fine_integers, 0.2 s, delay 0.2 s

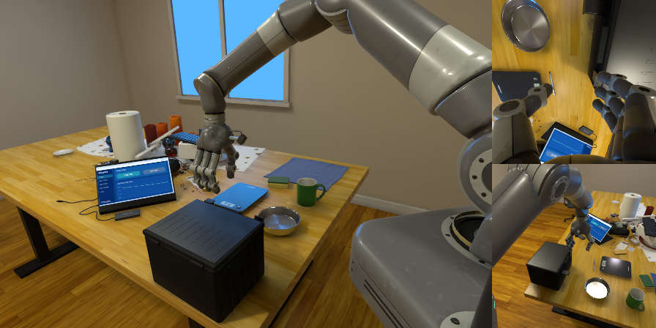R 630 324 226, 0 0 -100, -68 73 0, 79, tips 0 -52 176, 30 50 178, 0 50 178, -30 50 178. Camera -174 382 585, 92 -16 -37, -19 -98 -4
63007,32422,22551,-11541,29201,-33,7856,0,-5195,17584,3034,4991,17805,0,4991,17805,-3034,4991,17805

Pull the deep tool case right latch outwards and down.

62749,32406,21182,-11667,29154,-32,7924,0,-5229,17581,3034,5035,17807,0,5035,17807,-3034,5035,17807
